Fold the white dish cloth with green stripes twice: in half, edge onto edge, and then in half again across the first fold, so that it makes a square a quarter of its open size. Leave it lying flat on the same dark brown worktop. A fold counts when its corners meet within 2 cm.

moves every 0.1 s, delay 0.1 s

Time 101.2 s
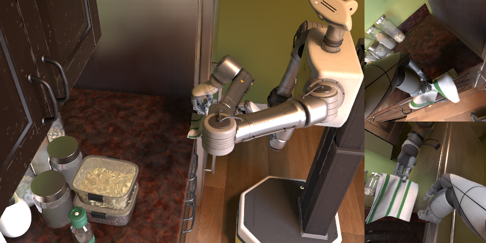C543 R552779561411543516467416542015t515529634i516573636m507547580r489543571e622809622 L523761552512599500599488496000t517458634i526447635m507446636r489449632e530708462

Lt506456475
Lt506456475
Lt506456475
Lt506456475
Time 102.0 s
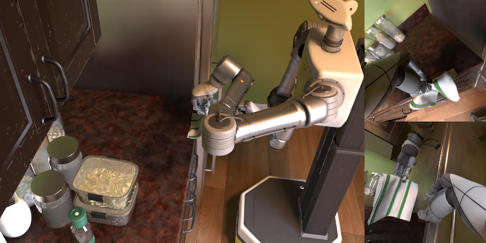C543 R552779561411543516467416542015t515529634i516573636m507547580r489543571e622809622 L523761552512599500599488496000t517458634i526447635m507446636r489449632e530708462

Lt506456475
Lt506456475
Lt506456475
Lt506456475
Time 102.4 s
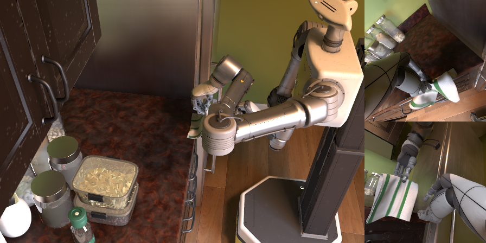C543 R552779561411543516467416542015t515529634i516573636m507547580r489543571e622809622 L523761552512599500599488496000t517458634i526447635m507446636r489449632e530708462

Lt506456475
Lt506456475
Lt506456475
Lt506456475
Lt506456475
Lt506456475
Lt506456475
Lt506456475
Lt506456475
Lt506456475
Lt506456475
Lt506456475
Lt506456475
Lt506456475
Lt506456475
Lt506456475
Lt506456475
Lt506456475
L499500502500501501500t506456475
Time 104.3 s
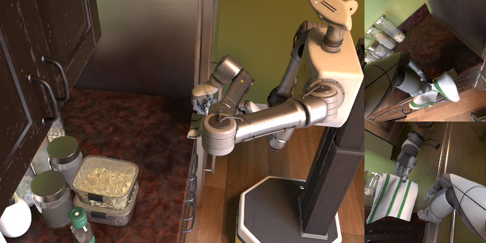C543 R552779561411543516467416542015t515529634i516573636m507547580r489543571e622809622 L523761552512599500599488496000t517458634i526447635m507446636r489449632e530708462

L495500502500502502500t506456475
L491500502501503503500t506456475
L488500503501504505500t506456475
L488502503500504505500t506456475
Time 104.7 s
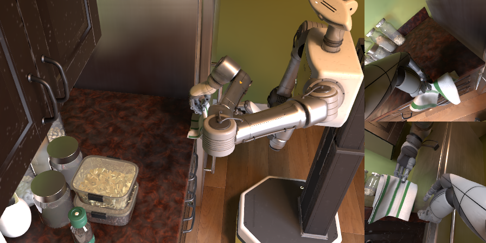C543 R552779561411543516467416542015t515529634i516573636m507547580r489543571e622809622 L520761552509600500599491492000t517458634i526447635m507446636r489449632e531708462

L490505502500503505500t506456475
L492509502501503504500t506456475
L493511502501503504500t506456475
L494510502t506456475
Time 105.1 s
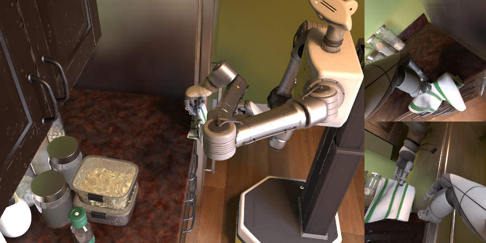C543 R552779561411543516467416542015t515529634i516573636m507547580r489543571e622809622 L515764553503600500599497488000t517458634i526447635m507446636r489449632e531711461

L496507502501501502500t506456475
Lt506456475
L501501500500500501500t506456475
Lt506456475
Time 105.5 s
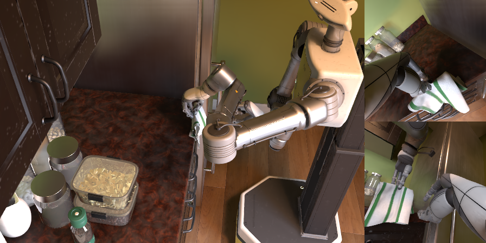C543 R552779561411543516467416542015t515529634i516573636m507547580r489543571e622809622 L513767553500600501599500486000t517458634i526447635m507446636r489449632e531715460

Lt506456475
Lt506456475
Lt506456475
Lt506456475
Lt506456475
Lt506456475
Lt506456475
Lt506456475
Lt506456475
Lt506456475
Lt506456475
Lt506456475
Lt506456475
Lt506456475
Lt506456475
Lt506456475
Lt506456475
Lt506456475
Lt506456475
Lt506456475
Lt506456475
Lt506456475
Lt506456475
Lt506456475
Lt506456475
Lt506456475
Lt506456475
Lt506456475
Lt506456475
Lt506456475
Lt506456475
Lt506456475
Lt506456475
Lt506456475
Lt506456475
Lt506456475
Lt506456475
Lt506456475
Lt506456475
Lt506456475
Lt506456475
Lt506456475
Lt506456475
Lt506456475
Lt506456475
Lt506456475
Lt506456475
Lt506456475
Lt506456475
Lt506456475
Lt506456475
Lt506456475
Lt506456475
Lt506456475
Lt506456475
Lt506456475
Lt506456475
Lt506456475
Lt506456475
Lt506456475
Lt506456475
Lt506456475
Lt506456475
L501498501t506456475
L500493501500500499500t506456475
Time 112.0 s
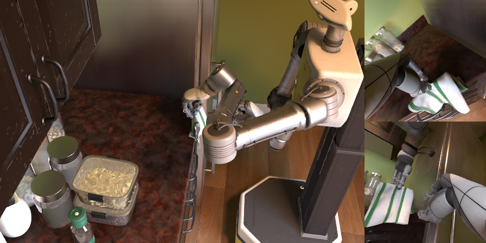C543 R552779561411543516467416542015t515529634i516573636m507547580r489543571e622809622 L513767553500600500599500486000t517458634i526447635m507446636r489449632e531715460

L500486501500500498500t506456475
L499477501499500497500t506456475e499480500
L497471502499500496500t506456475e500473502
Re499501501 L494469502499500495500t506456475
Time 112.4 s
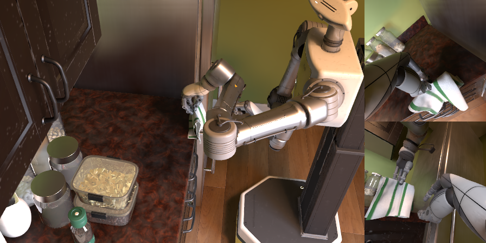C543 R552779561411543516467416542015t515529634i516573636m507547580r489543571e622809622 L512760553503600500599497486000t517458634i526447635m507446636r489449632e531710460

L491470502499500495500t506456475
L486472503499500495500t506456475
L483477504499500495500t506456475
L483485504499500496500t506456475
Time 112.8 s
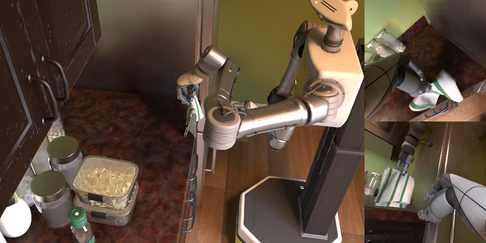C543 R552779561411543516467416542015t515529634i516573636m507547580r489543571e622809622 L507749554511599499598489486000t517458634i526447635m507446636r489449632e532700461

L485495503t506456475
L488501503t506456475
L491504502t506456475
L495503502t506456475
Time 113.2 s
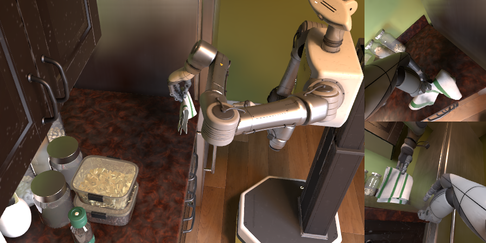C543 R552779561411543516467416542015t515529634i516573636m507547580r489543571e622809622 L501747555514599498598485486000t517458634i526447635m507446636r489449632e531698463

Lt506456475
Lt506456475
Lt506456475
Lt506456475
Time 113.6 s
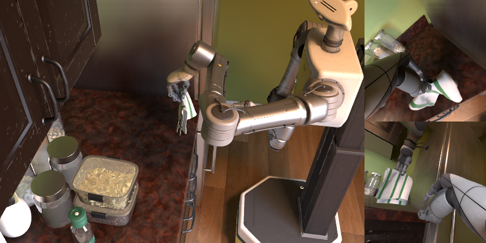C543 R552779561411543516467416542015t515529634i516573636m507547580r489543571e622809622 L500748555514599498598486486000t517458634i526447635m507446636r489449632e531699464

Lt506456475
Lt506456475
Lt506456475
Lt506456475
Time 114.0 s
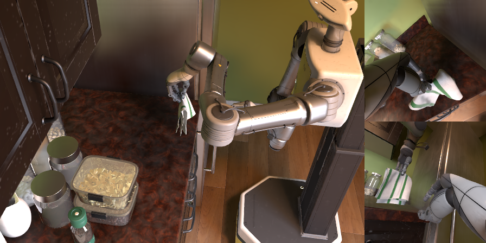C543 R552779561411543516467416542015t515529634i516573636m507547580r489543571e622809622 L500748555514599498598486486000t517458634i526447635m507446636r489449632e531699464

Lt506456475
Lt506456475
Lt506456475
Lt506456475
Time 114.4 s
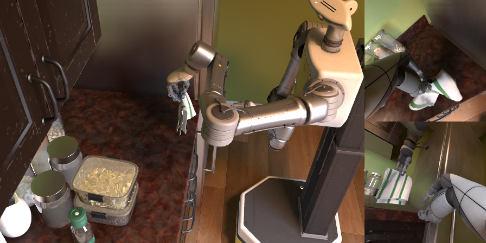C543 R552779561411543516467416542015t515529634i516573636m507547580r489543571e622809622 L500748555514599498598486486000t517458634i526447635m507446636r489449632e531699464

Lt506456475
Lt506456475
Lt506456475
Lt506456475
Lt506456475
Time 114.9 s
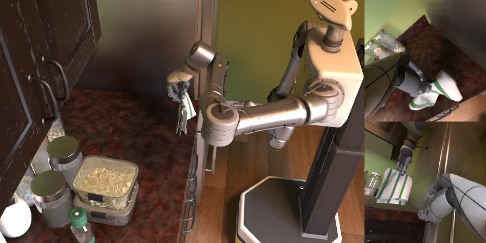C543 R552779561411543516467416542015t515529634i516573636m507547580r489543571e622809622 L500748555514599498598486486000t517458634i526447636m507446636r489449632e531699464

Lt506456475
Lt506456475
Lt506456475
Lt506456475
Lt506456475
Lt506456475
Lt506456475
Lt506456475
L501500501t506456475
L499503501t506456475
L496505501t506456475
L492506502t506456475
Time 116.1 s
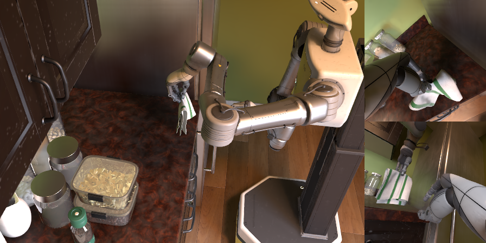C543 R552779561411543516467416542015t515529634i516573636m507547580r489543571e622809622 L500748555514599498598486486000t517458634i526447636m507446636r489449632e531699464

L489506503t506456475
L487505503t506456475
L486503503t506456475
L486502503t506456475
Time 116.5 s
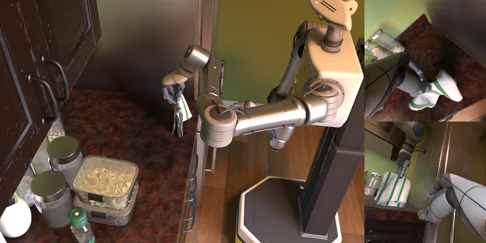C543 R552779561411543516467416542015t515529634i516573636m507547580r489543571e622809622 L494751556514599498598486486000t517458634i526447636m507446636r489449632e530701465

L486501503t506456475
L486500503t506456475
L487500503t506456475
L490500503t506456475
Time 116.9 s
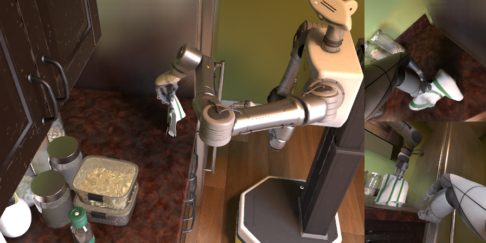C543 R552779561411543516467416542015t515529634i516573636m507547580r489543571e622809622 L488752557514599498598486486000t517458634i526447636m507446636r489449632e529703467

L494499502t506456475
Lt506456475
Lt506456475
Lt506456475
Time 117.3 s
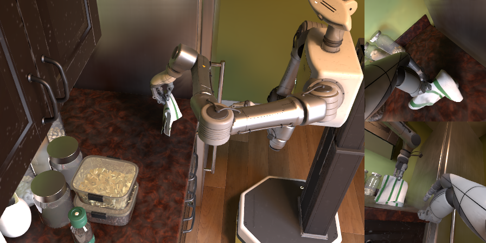C543 R552779561411543516467416542015t515529634i516573636m507547580r489543571e622809622 L484753557514599498598486486000t517458634i526447636m507446636r489449632e528703469

Lt506456475
Lt506456475
Lt506456475
Lt506456475
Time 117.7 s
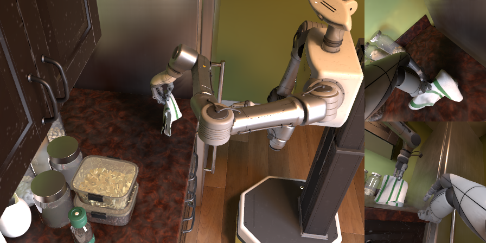C543 R552779561411543516467416542015t515529634i516573636m507547580r489543571e622809622 L484752557514599498598486486000t517458634i526447636m507446636r489449632e528703468

Lt506456475
Lt506456475
Lt506456475
Lt506456475
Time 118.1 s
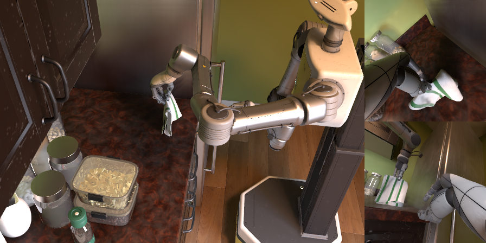C543 R552779561411543516467416542015t515529634i516573636m507547580r489543571e622809622 L484752557514599498598486486000t517458634i526447636m507446636r489449632e528703468

Lt506456475
Lt506456475
Lt506456475
Lt506456475
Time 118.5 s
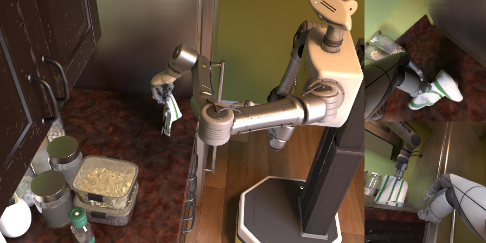C543 R552779561411543516467416542015t515529634i516573636m507547580r489543571e622809622 L484752557514599498598486486000t517458634i526447636m507446636r489449632e528703468

Lt506456475
Lt506456475
Lt506456475
Lt506456475
Lt506456475
Lt506456475
Lt506456475
Lt506456475
Lt506456475
Lt506456475
L500500501t506456475
L498501501t506456475
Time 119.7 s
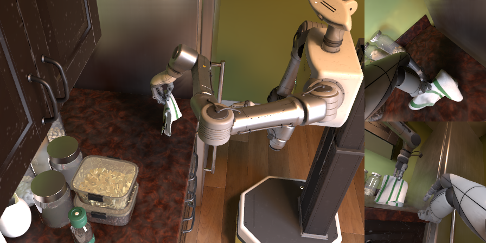C543 R552779561411543516467416542015t515529634i516573636m507547580r489543571e622809622 L484752557514599498598486486000t517458634i526447636m507446636r489449632e528703468

L495503502500500499500t506456475
L491504502500500498500t506456475
L489504503500500497500t506456475
L487503503500500497500t506456475
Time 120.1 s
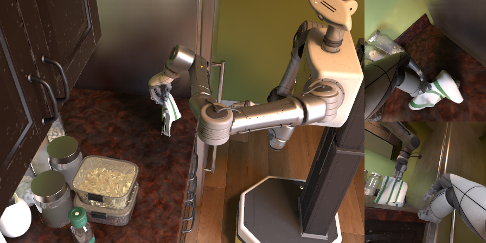C543 R552779561411543516467416542015t515529634i516573636m507547580r489543571e622809622 L482754558516599498598484486000t517458634i526447636m507446636r489449632e528704470

L487502503499500498500t506456475
L489501502499500498500t506456475
L493500502t506456475e498499507
L497499501t506456475e499497504
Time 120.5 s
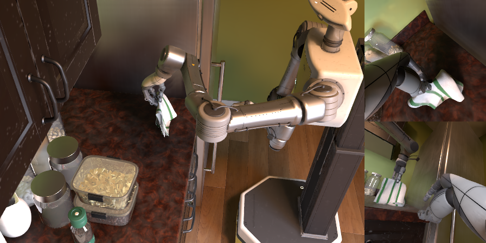C543 R552779561411543516467416542015t515529634i516573636m507547580r489543571e622809622 L476756558520598497597480486000t517458634i526447636m507446636r489449632e526705473

Lt506456475
Lt506456475
Lt506456475
Lt506456475
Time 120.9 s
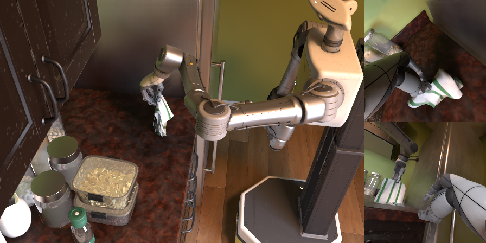C543 R552779561411543516467416542015t515529634i516573636m507547580r489543571e622809622 L475755559520598497597480486000t517458634i526447636m507446636r489449632e526704474

Lt506456475
Lt506456475
Lt506456475
Lt506456475
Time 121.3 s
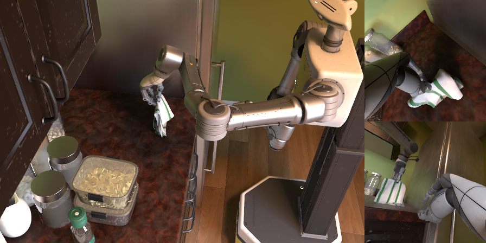C543 R552779561411543516467416542015t515529634i516573636m507547580r489543571e622809622 L475756559520598497597480486000t517458634i526447636m507446636r489449632e526704474

Lt506456475
Lt506456475
Lt506456475
Lt506456475
Lt506456475
Lt506456475
Lt506456475
Lt506456475
Lt506456475
Lt506456475
Lt506456475
Lt506456475
Lt506456475
Lt506456475
Lt506456475
Lt506456475
Lt506456475
Lt506456475
Lt506456475
Lt506456475
Lt506456475
Lt506456475
Lt506456475
Lt506456475
Lt506456475
Lt506456475
Lt506456475
L501499501t506456475
L499500502500500499500t506456475
L496502503t506456475
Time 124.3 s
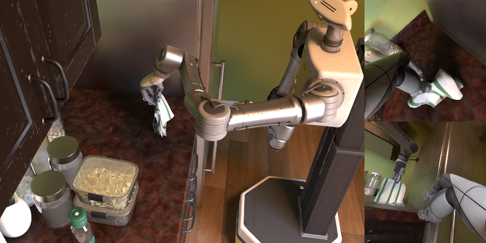C543 R552779561411543516467416542015t515529634i516573636m507547580r489543571e622809622 L475756559520598497597480486000t517458634i526447636m507446636r489449632e526704474

L492503504500500498500t506456475
L491505504t506456475
L490505505499500498500t506456475
L491504504499500498500t506456475
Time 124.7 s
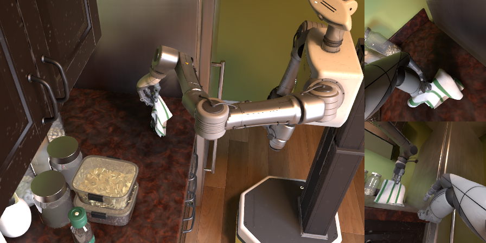C543 R552779561411543516467416542015t515529634i516573636m507547580r489543571e622809622 L472757560523597497596477486000t517458634i526447636m507446636r489449632e525705477

L493503504t506456474
L495502502500500500500t506456474
L498501501t506456475
L500499501t506456475
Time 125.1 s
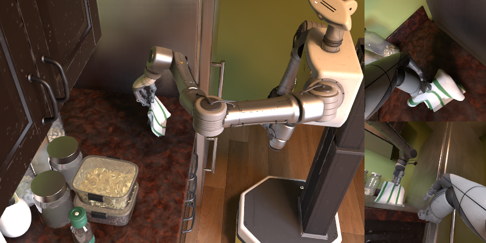C543 R552779561411543516467416542015t515529634i516573636m507547580r489543571e622809622 L468759561525597496596475486000t517458634i526447636m507446636r489449632e525706481

L501499501500500500500t506456475
Lt506456475
Lt506456474
Lt506456474
